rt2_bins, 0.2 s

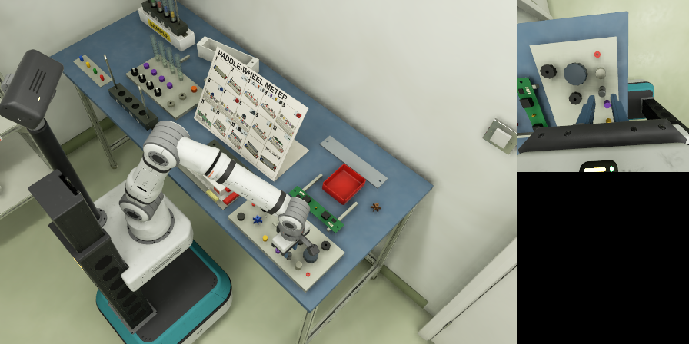R 275 -458 63, 0 0 -100, -100 1 0, 28. Base. Camera -207 -819 1356, 39 40 -83, 72 -69 0

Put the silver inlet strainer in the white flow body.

0 128 128 127 128 128 128 191 128 128 128
